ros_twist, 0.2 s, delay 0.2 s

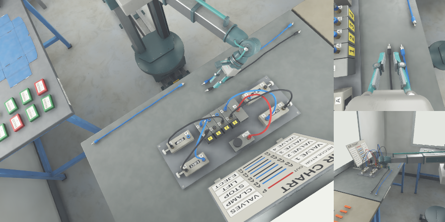R 773 35 48, -7 -68 -73, -99 10 0, 21. Base. Camera 1158 -243 1066, -36 1 -93, 51 84 -19

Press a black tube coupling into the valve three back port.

twist: {linear: {x: -0.003, y: -0.021, z: -0.047}, angular: {x: 0.00, y: 0.00, z: 0.00}}
gripper: {position: 0.021}
cmd_vel: {linear: {x: 0.000, y: 0.000}, angular: {z: 0.00}}
